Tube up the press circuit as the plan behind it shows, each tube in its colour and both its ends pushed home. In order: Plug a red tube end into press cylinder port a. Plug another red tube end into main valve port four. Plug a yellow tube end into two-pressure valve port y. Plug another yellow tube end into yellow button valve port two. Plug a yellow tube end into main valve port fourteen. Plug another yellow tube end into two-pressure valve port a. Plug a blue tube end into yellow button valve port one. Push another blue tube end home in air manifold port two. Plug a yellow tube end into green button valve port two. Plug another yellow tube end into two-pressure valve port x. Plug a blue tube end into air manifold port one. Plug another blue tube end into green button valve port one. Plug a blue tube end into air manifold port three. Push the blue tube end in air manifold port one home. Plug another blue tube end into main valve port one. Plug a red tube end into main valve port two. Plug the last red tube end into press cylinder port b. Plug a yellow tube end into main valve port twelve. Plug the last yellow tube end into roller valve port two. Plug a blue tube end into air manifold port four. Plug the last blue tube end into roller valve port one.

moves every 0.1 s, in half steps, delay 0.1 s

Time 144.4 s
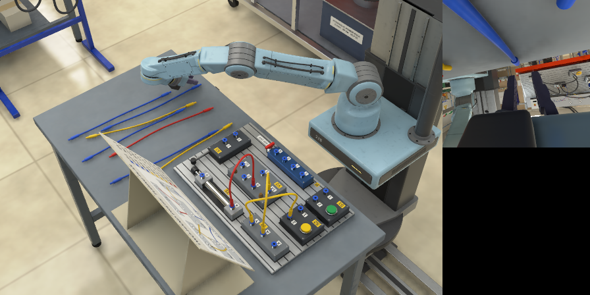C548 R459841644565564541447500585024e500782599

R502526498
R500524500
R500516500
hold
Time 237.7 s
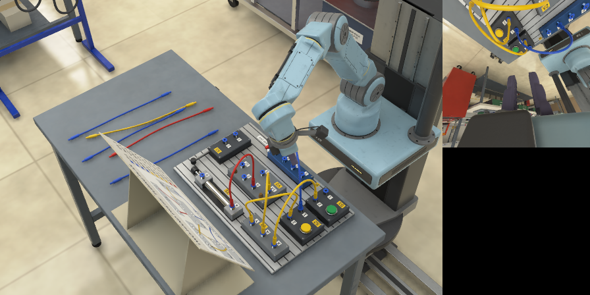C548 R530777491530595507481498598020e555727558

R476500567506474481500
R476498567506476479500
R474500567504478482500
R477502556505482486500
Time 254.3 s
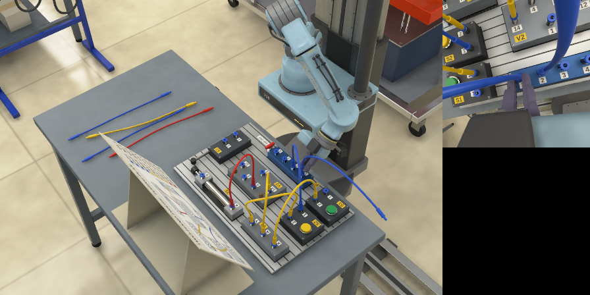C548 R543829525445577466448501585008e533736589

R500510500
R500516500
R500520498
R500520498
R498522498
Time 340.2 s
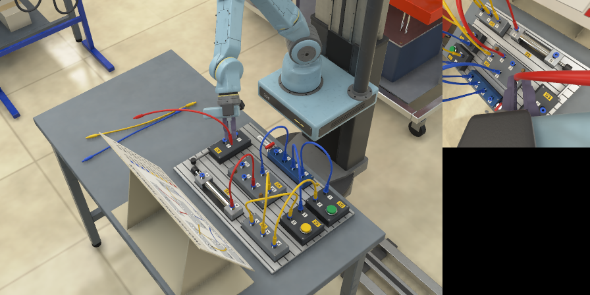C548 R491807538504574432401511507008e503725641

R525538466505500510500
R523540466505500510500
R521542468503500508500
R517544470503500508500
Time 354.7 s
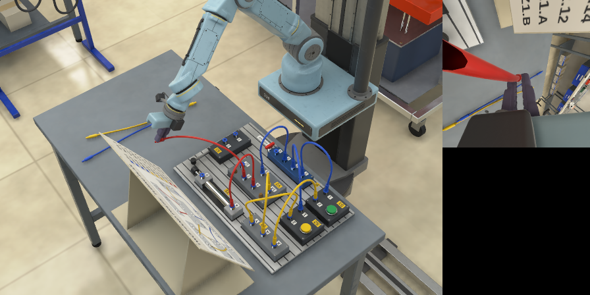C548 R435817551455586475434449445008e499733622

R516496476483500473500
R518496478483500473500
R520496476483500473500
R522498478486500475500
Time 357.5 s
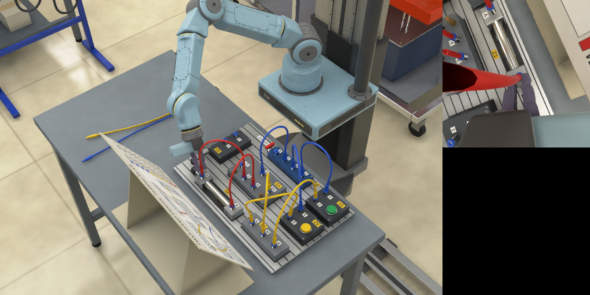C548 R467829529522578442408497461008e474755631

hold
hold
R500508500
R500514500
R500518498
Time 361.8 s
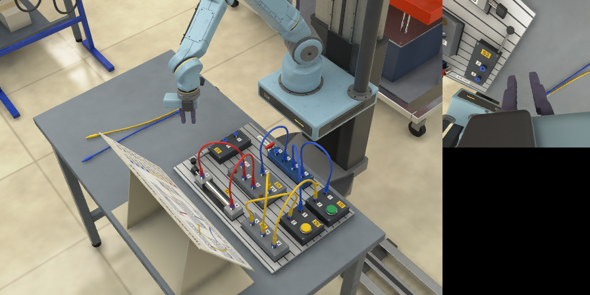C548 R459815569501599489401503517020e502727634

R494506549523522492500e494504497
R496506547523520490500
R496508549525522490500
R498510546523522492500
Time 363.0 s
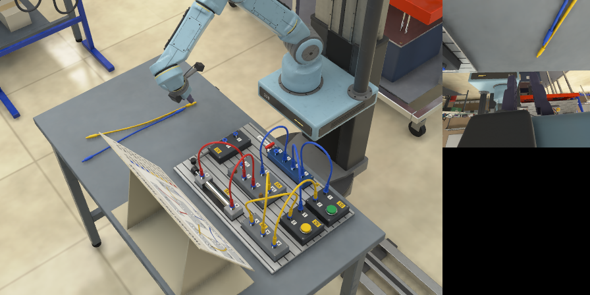C548 R457821600531589533424502565020e493734630

R497512551516522482500
R497514551516522480500
R496516549516522480500
R496522545516522480500
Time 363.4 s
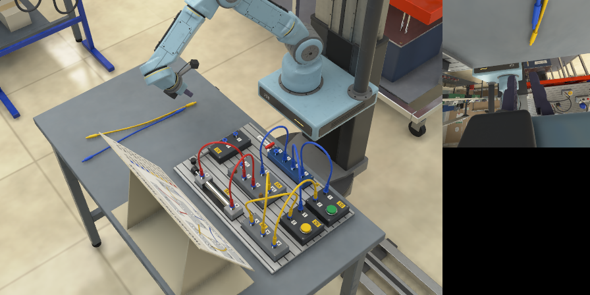C548 R456823610546581536436502577020e489738631

R496526541514524483500
R495538529512522483500
R495552514511516485500
R497558506509512489500
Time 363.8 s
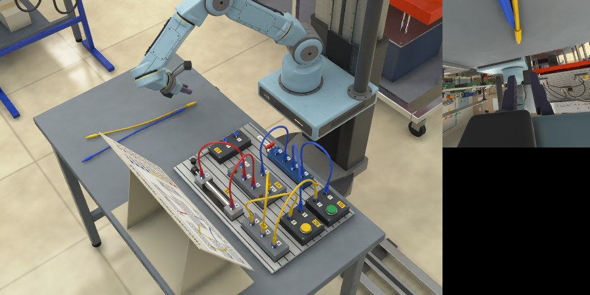C548 R455830618563569535450501587020e481746632

R498548502505508493500
R500532502
hold
hold
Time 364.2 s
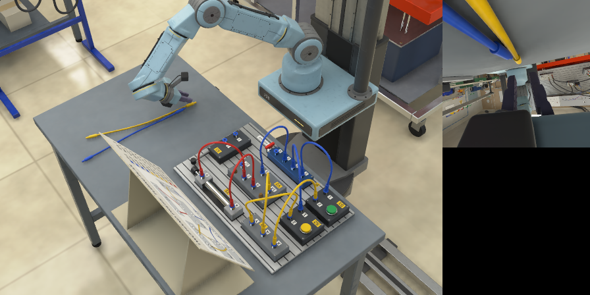C548 R455840619569564534456500590020e474754631

R500500500
hold
R500504500
R502510502
R502516504
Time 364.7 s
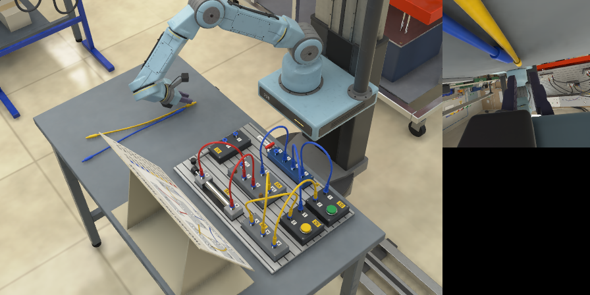C548 R455841619569564534456500590020e474754631

R500524504
R500524502
R500516500
R500508500
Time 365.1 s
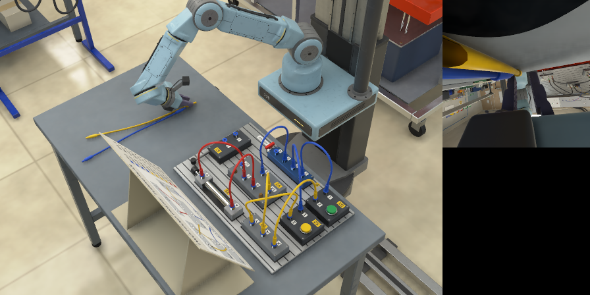C548 R455845620569564534456500590020e473757631

hold
hold
R500500500500500500480
hold
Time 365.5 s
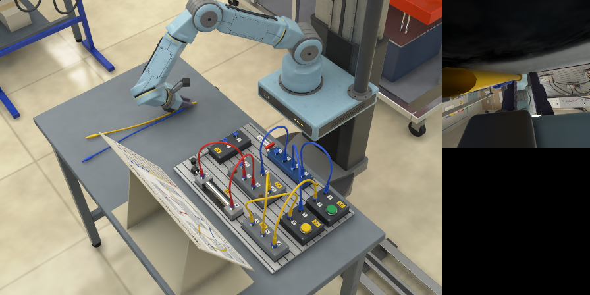C548 R455846620569564534456500590020e472757631

hold
hold
hold
hold
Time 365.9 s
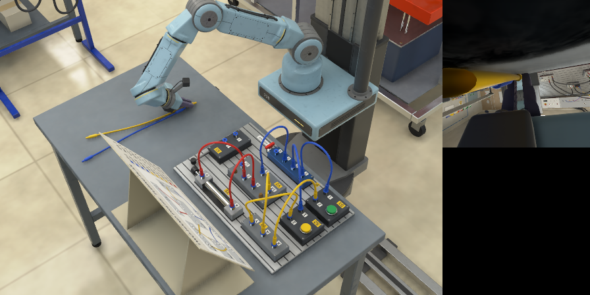C548 R455846620569564534456500590009e472757631

hold
hold
R498484498497500506500e509482513
R494466499493500515500
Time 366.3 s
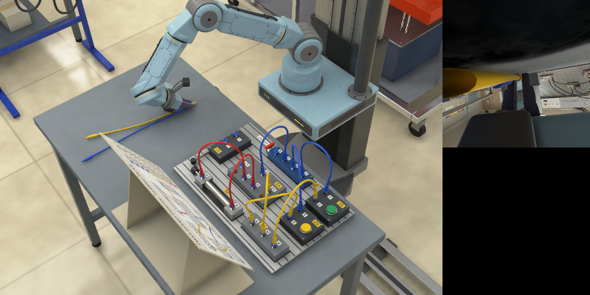C548 R455846620569564534456500590009e472757631

R490444499488502521500
R488428497482502524500
R487410495480502524500
R489404491480504520500
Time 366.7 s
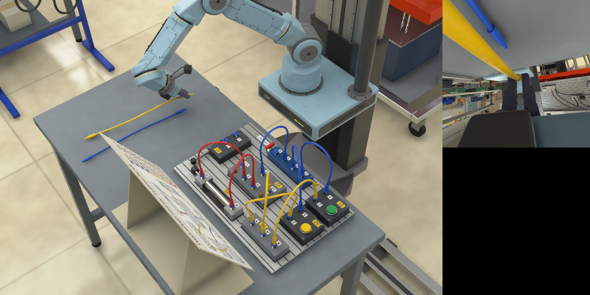C548 R453832619557578525457503590009e480746636

R489404491479504516500
R487408493479504512500
R485404491475504512500
R489408493473504513500
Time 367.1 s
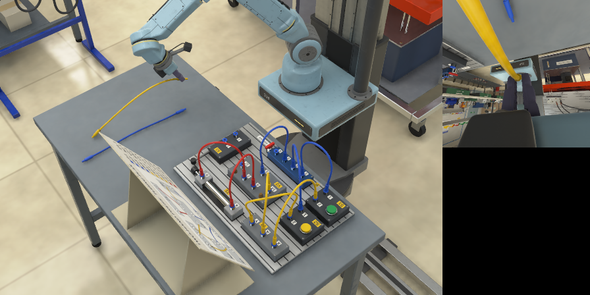C548 R449809617547588508458514590009e494731644

R493424493471506513500
R495446490471506511500
R495462490471506509500
R497466490467508509500
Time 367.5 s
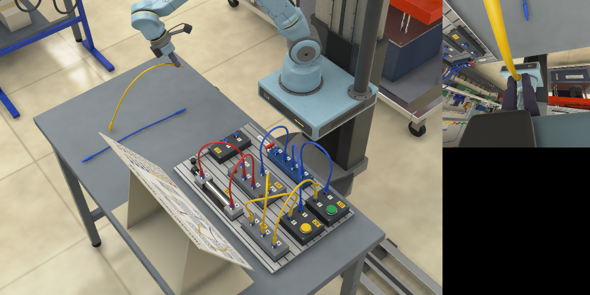C548 R448796615540591489460528587009e500726648

R501470490467508509500
R505474487469506507500
R505474486469506507500
R505476487469508507500
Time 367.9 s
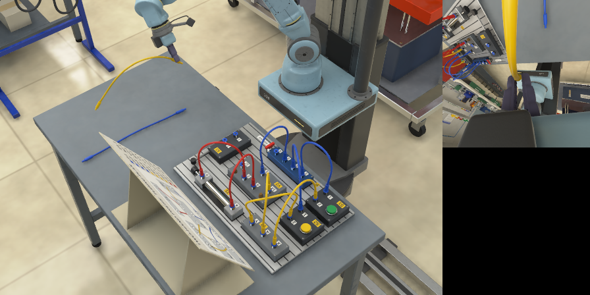C548 R449789612532587462462548579009e507721654

R507480485469508507500
R510484483469506509500
R510486479469506509500
R512488479469506509500
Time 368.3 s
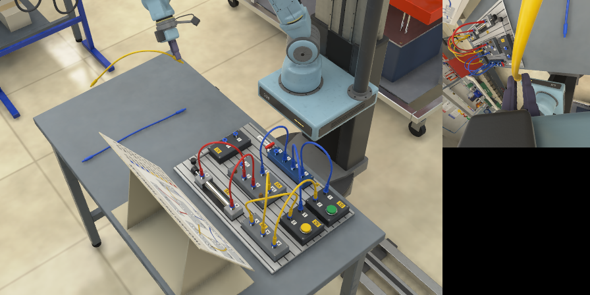C548 R450786609526579444463562569009e512719657

R514492477469504513500
R517494470471502517500
R523498462478498522500
R526504453484494526500
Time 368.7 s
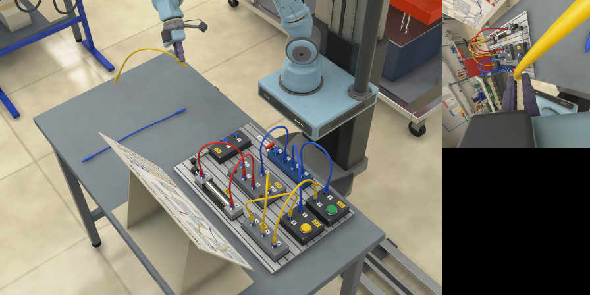C548 R454784603517566427457571555009e517717659

R531508445491490529500
R535512441495490531500
R538514436499490530500
R540516436501488530500
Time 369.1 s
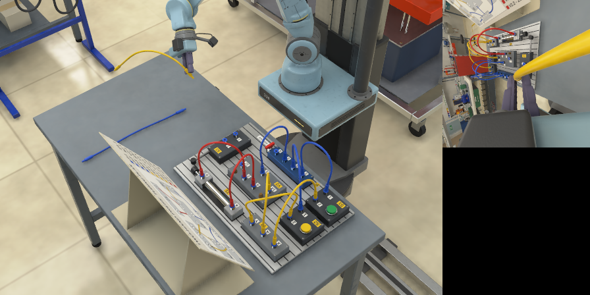C548 R461786590508564424438563546009e523714656

R542520436501486532500
R544522438503488530500
R546526437507486528500
R550532433509484527500
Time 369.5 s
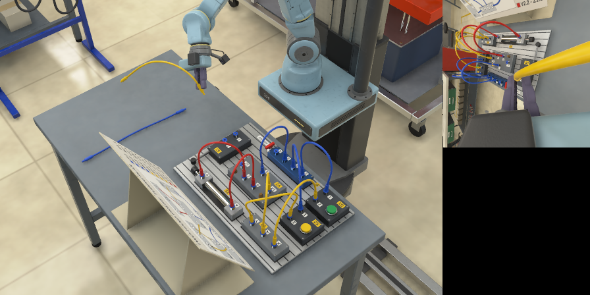C548 R470791576500566425421546540009e528713651

R550538433509486527500e494502482
R550542433511486527500
R546544437510486523500
R543542442510486521500
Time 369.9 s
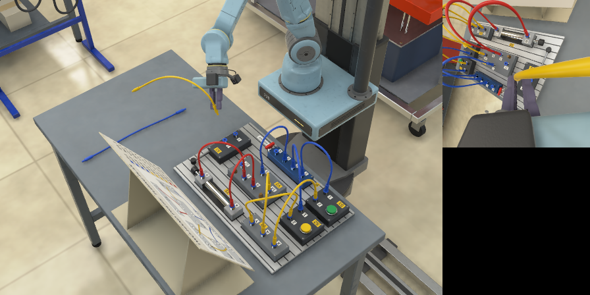C548 R481800561495571430409525532009e527713647

R534532459508490517500
R527522471505494512500
R513512487
hold
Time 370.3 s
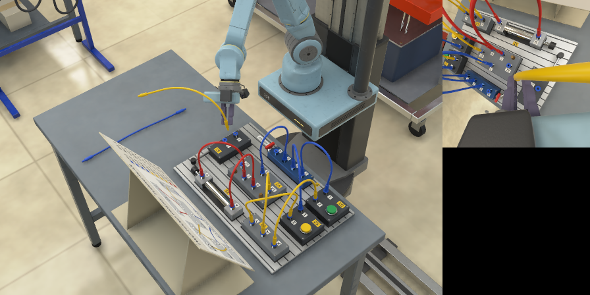C548 R488806553492574433405514527009e523715642

hold
hold
hold
hold
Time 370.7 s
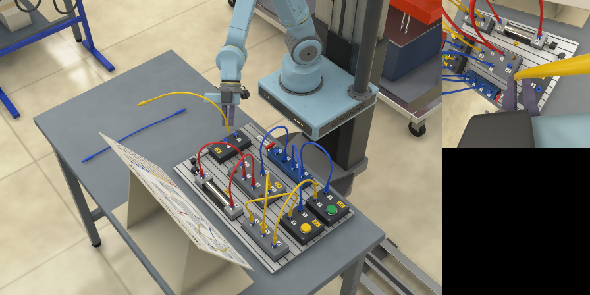C548 R488806552492574433405514527009e522715641

R507506489502500504500
R516516478503500506500
R525528466505500508500
R527536461505500510500
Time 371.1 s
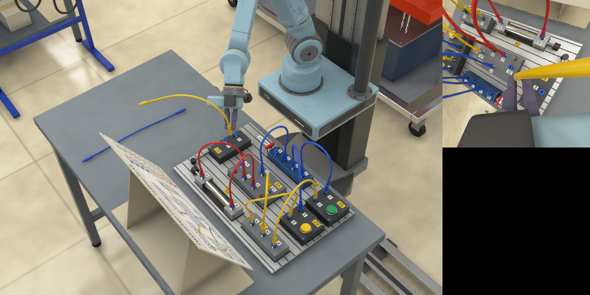C548 R491809549490575434404511528009e521716640

R528540459505500510500
R525544466505500510500
R523550468505500508500
R516554474503500506500
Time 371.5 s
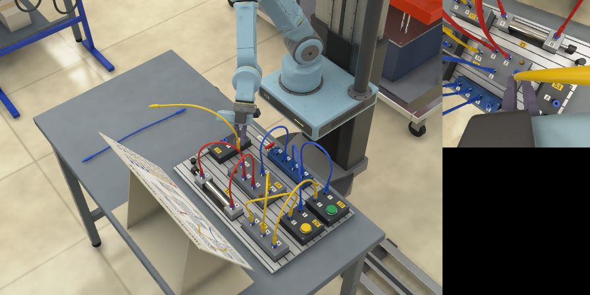C548 R497818541484576437404503528009e511722633

R509544485501500506500
R504532496
R502516500
hold
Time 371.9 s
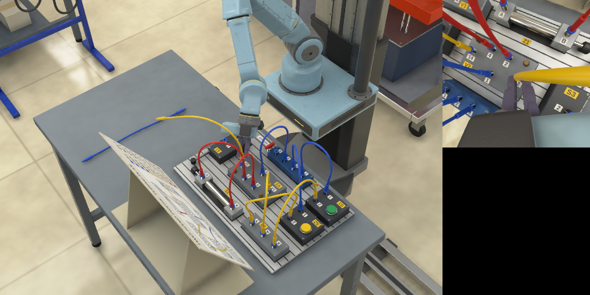C548 R498827538482576438404500528009e500730628

hold
hold
hold
hold
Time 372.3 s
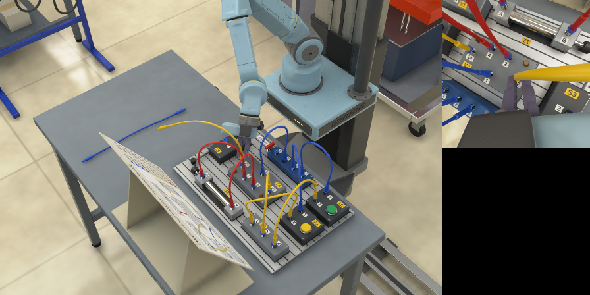C548 R498827538482576438404500528009e499731627

hold
hold
hold
hold
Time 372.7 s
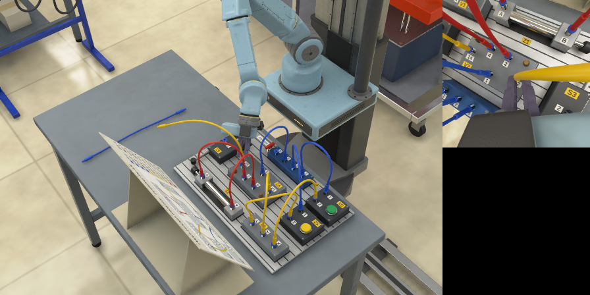C548 R498827538482576438404500528009e499731627

hold
hold
hold
hold
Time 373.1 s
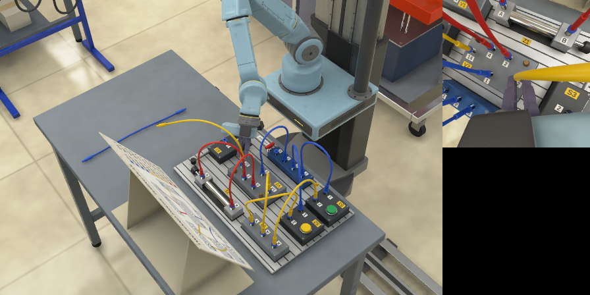C548 R498827538482576438404500528009e499731627

hold
hold
hold
hold
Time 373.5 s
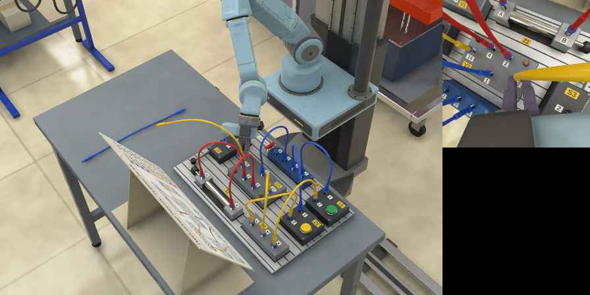C548 R498827538482576438404500528009e499731627

hold
hold
hold
hold
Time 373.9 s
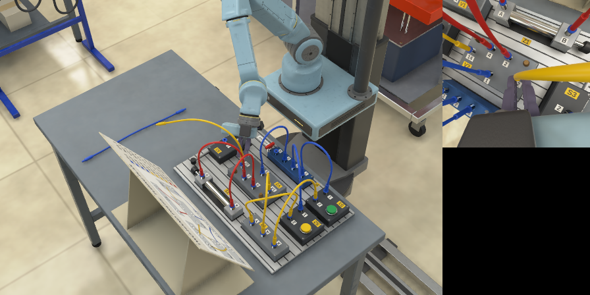C548 R498827538482576438404500528009e499731627

hold
hold
hold
hold
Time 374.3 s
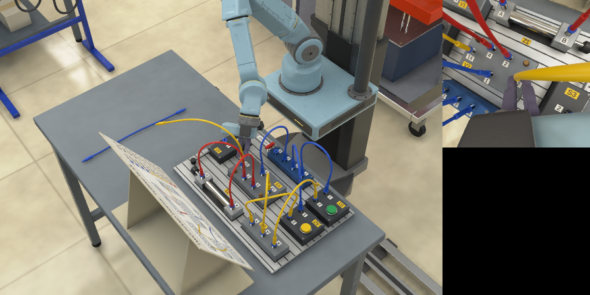C548 R498827538482576438404500528009e499731627

R500504498
R500508498
hold
hold
hold
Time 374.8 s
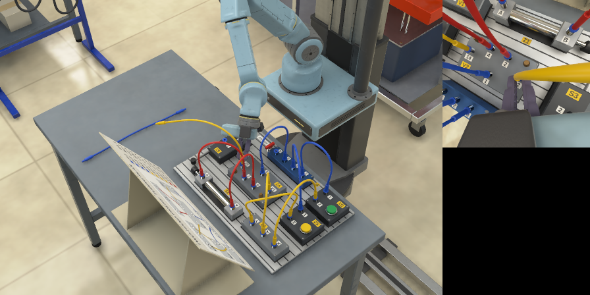C548 R498828538482576438404500528009e498732627

R500504500
R500506502
R500508500
R500508500
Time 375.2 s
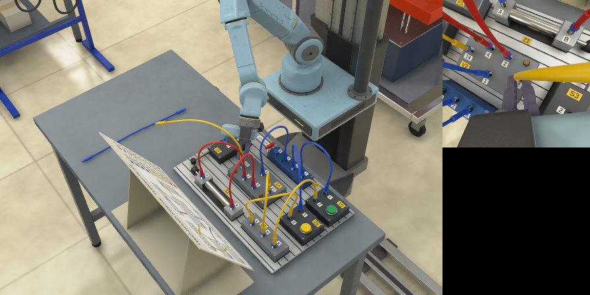C548 R498829538482576438404500528009e497732627

hold
hold
R500510500
R500516500
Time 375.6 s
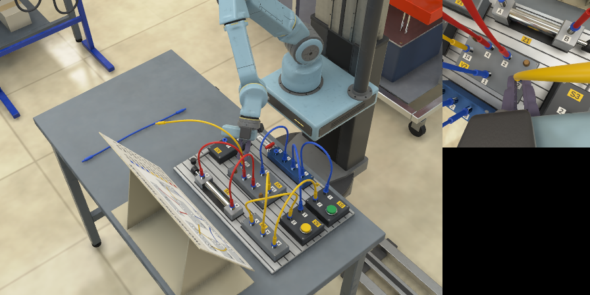C548 R498830538482576438404500528009e496733626

R500518500
R500518500
R500520500504500498500
R500522500
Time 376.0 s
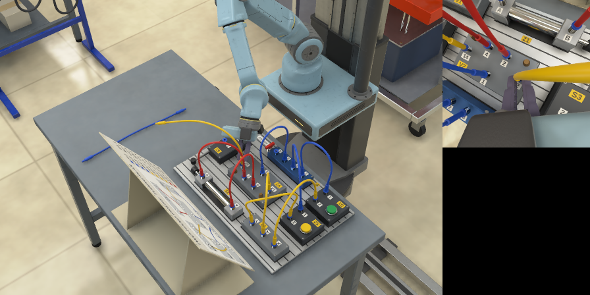C548 R498831538481576437404499528009e495734626

R500518500
hold
hold
hold
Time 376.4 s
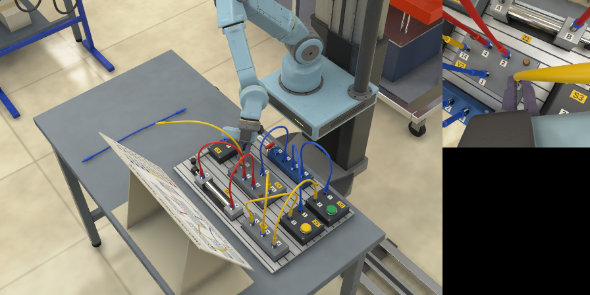C548 R498831538481576438404499528009e494735626

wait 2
R500510500
R500504502
R500500502
R500498502
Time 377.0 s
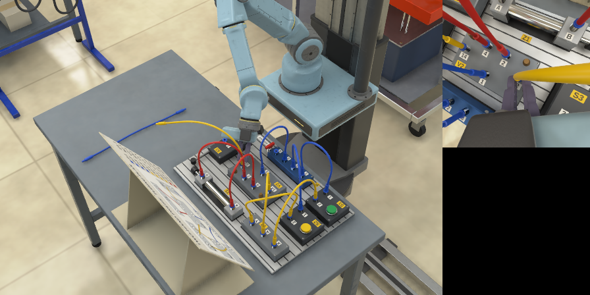C548 R498831538482576438404500528009e495735626

hold
hold
hold
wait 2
R500498502500500500514
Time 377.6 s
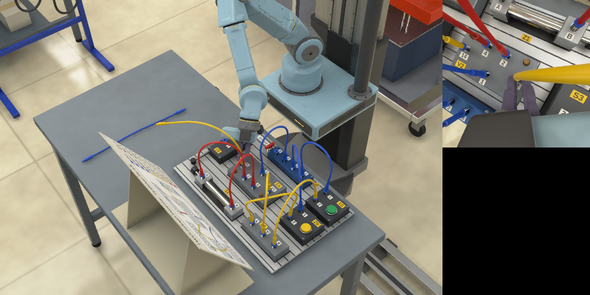C548 R498831538482577438404500528008e495734626

R500498502500500500509
hold
hold
R503492508e505492510
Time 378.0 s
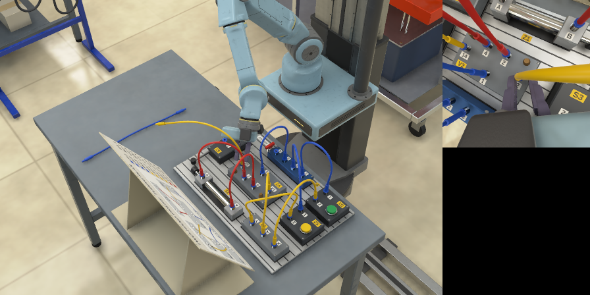C548 R498831538482577438404500528018e496734626

R510478519502498500500
R513462533506494499500
R508454545508490499500
R499456552510488499500
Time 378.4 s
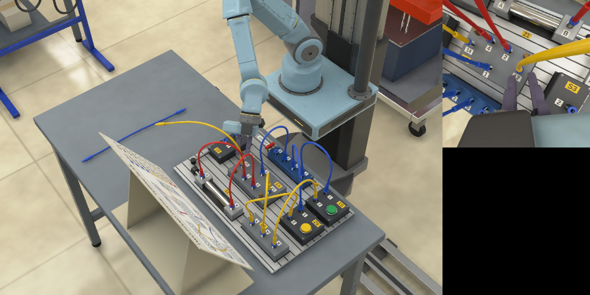C548 R500825543484578440403500525018e507724632

R490470545508488499500
R485480536506490499500
R479486536508492499500
R483486536508492499500
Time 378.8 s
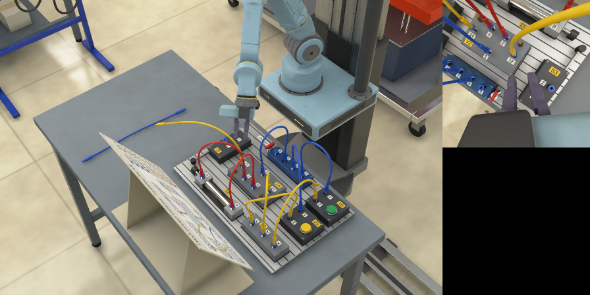C548 R498819552489582443402499518018e521717633

R473484551510488499500
R458482568516482499500
R454478571518478502500
R456480564521478506508
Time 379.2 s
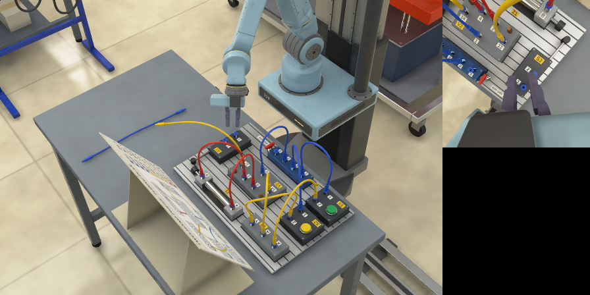C548 R492815563495586449400499508018e530714635

R459484554521478510500
R464488542519480514500
R465490535518480516500
R465488533518480518500
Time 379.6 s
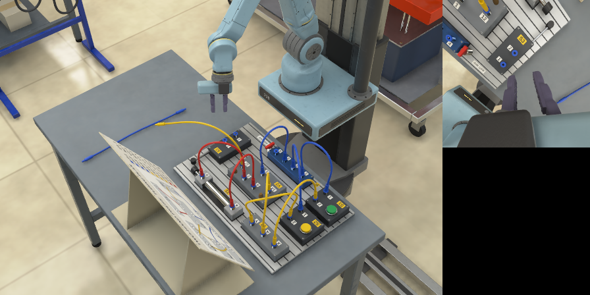C548 R483812575496592462401491491026e532713638

R465488529518482518500
R460490526516482521500
R460492522516482521500
R460492520516482521500
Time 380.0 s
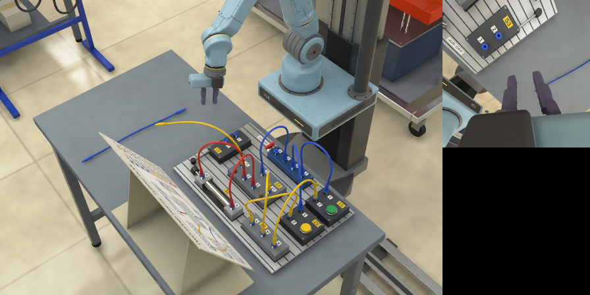C548 R475809582487595473405480475026e533713639

R459492516516482521500
R459492516516482521500
R459492510518482520500
R458494506518482520500
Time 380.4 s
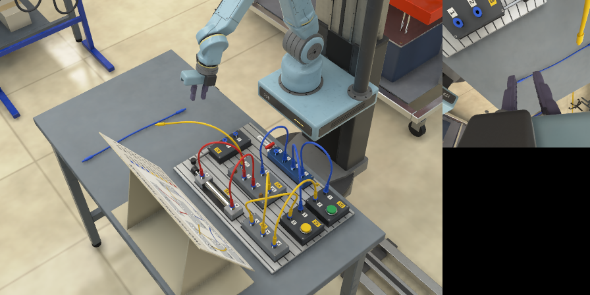C548 R466807586475595482414470459026e532713638

R458496502516482521500
R460494500516480521500
R461496494516482519500
R459496486516482521500
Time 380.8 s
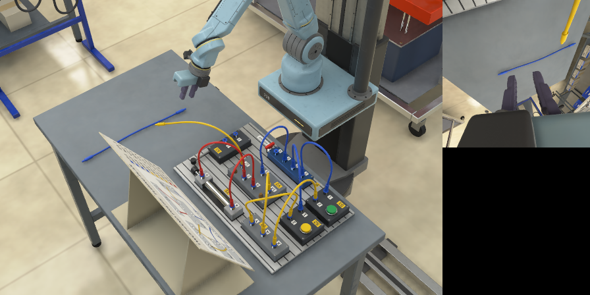C548 R457806587462592490427464442026e530714634

R452498478516482521500
R445500471514484519500
R448506457511488513500
R457512444507492507500
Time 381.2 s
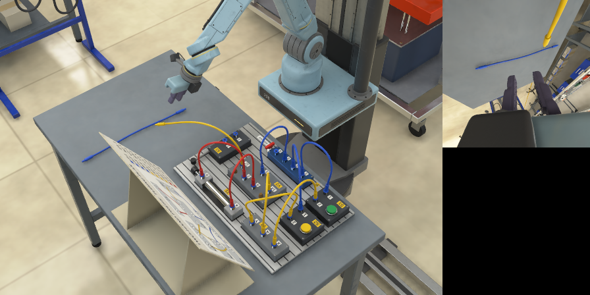C548 R444806581450586495442462428026e524719625

R467514445503496506500
R478510460
R490504479
hold
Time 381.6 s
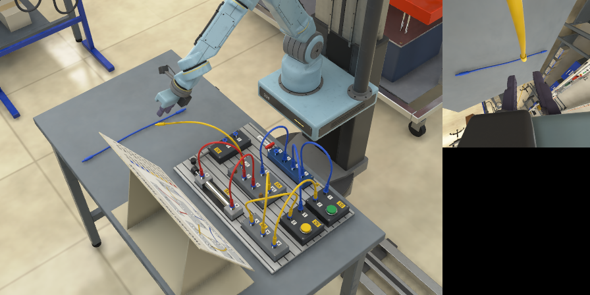C548 R438808572447585495445462426026e519723619

hold
hold
R498508498
R493518495
